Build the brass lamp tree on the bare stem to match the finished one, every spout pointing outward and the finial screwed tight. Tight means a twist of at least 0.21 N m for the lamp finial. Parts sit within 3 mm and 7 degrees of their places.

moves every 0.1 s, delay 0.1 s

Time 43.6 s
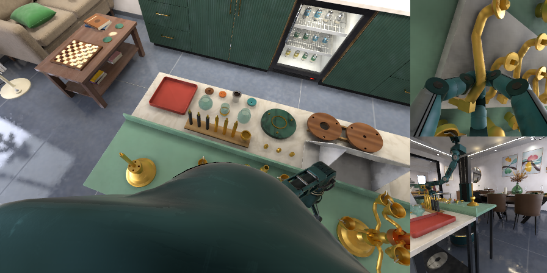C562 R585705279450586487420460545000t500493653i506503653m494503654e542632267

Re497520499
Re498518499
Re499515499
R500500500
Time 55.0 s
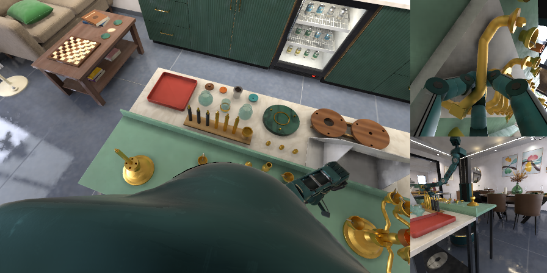C562 R582698277434572477425435514000t500494652i505503653m494503653e548629268

R502500499500504500500
R503500499500505500500
R503500499500505500500
R503500499500504500500
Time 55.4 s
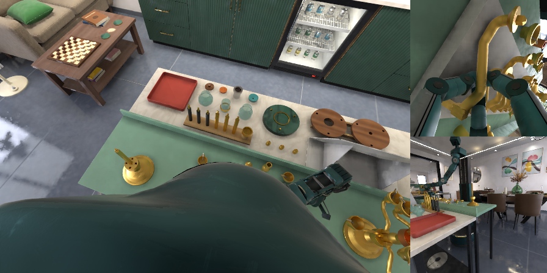C562 R583698277433571481426435519000t500494652i505503653m494503653e550628267

hold
R501500500500501500500
hold
hold
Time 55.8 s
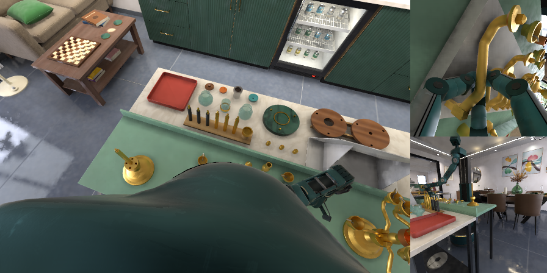C562 R584698277432571483427435521000t500494652i505503653m494503653e551627267

hold
Ri506503500m494503500
hold
Ri506503500m494503500
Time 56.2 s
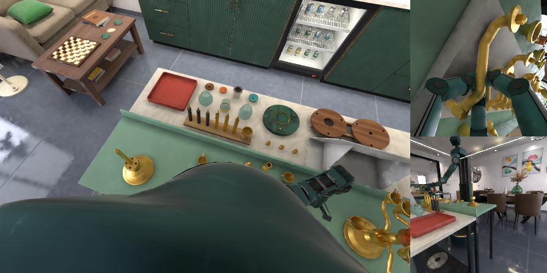C562 R584698277432571483427435521000t500496651i508505653m492505653e551627267

Ri506503499m494503499
Ri506503499m494503499
hold
Ri506503499m495503500
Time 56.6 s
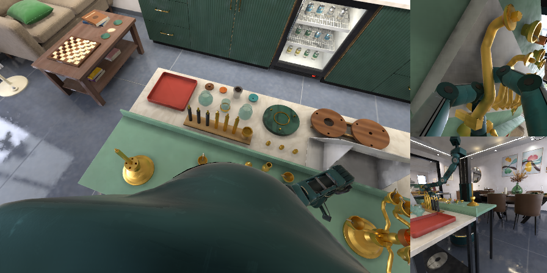C562 R584698277432571483427435521018t500514640i516509653m484509653e551627267

Ri507504500
hold
hold
hold
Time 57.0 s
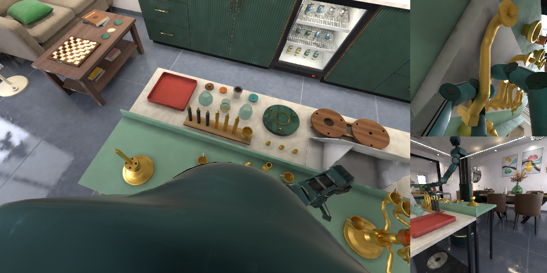C562 R584698277432571483427435521025t500514640i523513653m480511653e551627267

hold
hold
Rt500493507m501499500
Rt500482513
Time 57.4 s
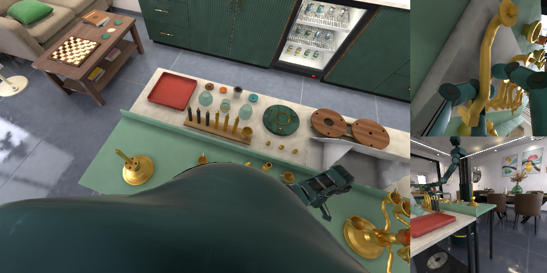C562 R584698277432571483427435521026t500514640i524514653m480512653e551627267

Rt500490505
Rt500491503
Rt500491502
Rt500492502
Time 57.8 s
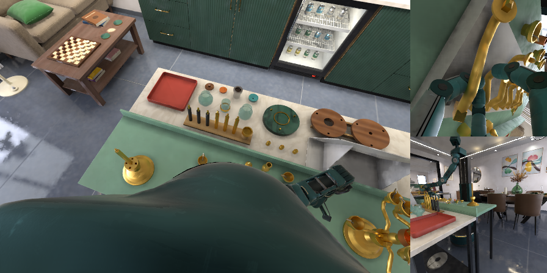C562 R584698277432571483427435521017t500498649i524514653m481511653e551627267

Rt500498499
Rt500510494
Rt500511494
hold
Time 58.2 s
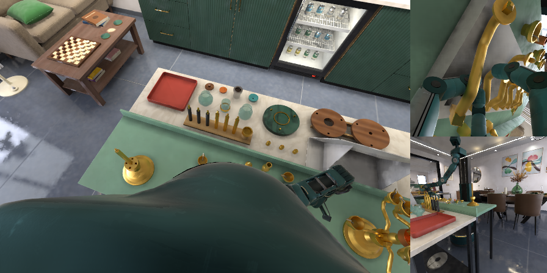C562 R584698277432571483427435521017t500498648i524514653m481511653e551627267

hold
Rt500502499
hold
Rt500508492i497498500m502499500
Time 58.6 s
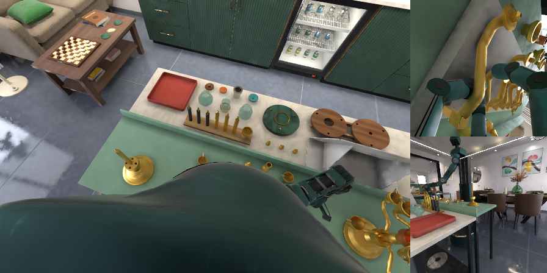C562 R584698277432571483427435521018t500503645i524514653m481511653e551627267

Rt500511490
Rt500510492
Rt500505495
Rt500498500
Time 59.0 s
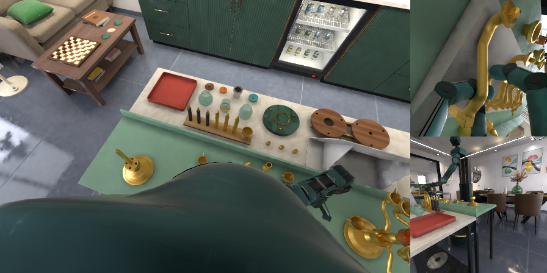C562 R584698277432571483427435521022t500513636i521512653m483510653e551627267

Rt500492503
Rt500492503
Rt500492503
Rt500495501
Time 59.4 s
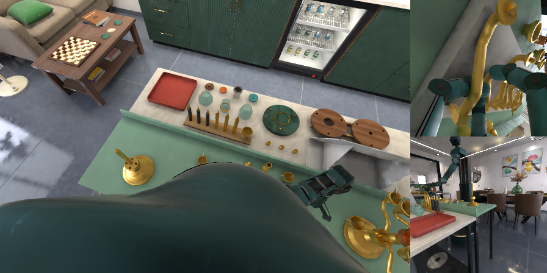C562 R584698277432571483427435521016t500506639i521512653m483510653e551627267

Rt500501497
Rt500505496
Rt500505496
hold
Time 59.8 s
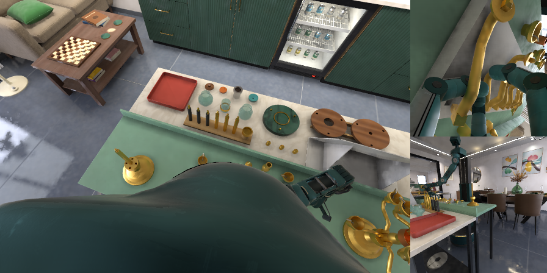C562 R584698277432571483427435521016t500505637i521512653m483510653e551627267

hold
R500500501501501500500
R500500501501502500500
R499499500502502501500
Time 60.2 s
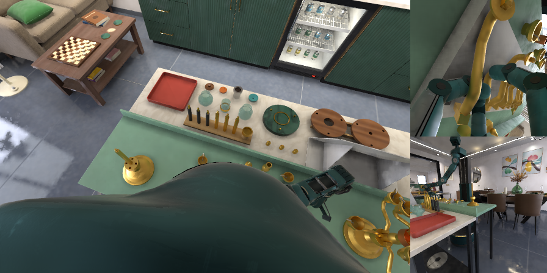C562 R584699277432571485427435521017t500507635i521512653m483510653e551627267

R499499500502502501500
R499500499502502501500
R500500499502503500500
R500500500502503501500
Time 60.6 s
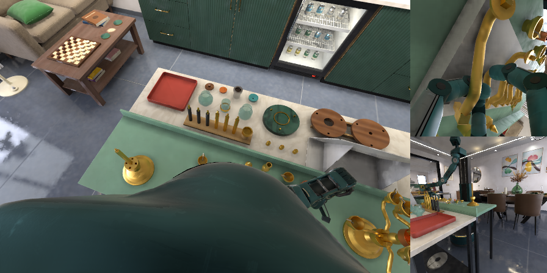C562 R584698277430571488429433521017t500507635i521512653m483510653e551627266

R499500500502503501500
R499500500503503501500
R499500500503503500500
R500500500503503501500
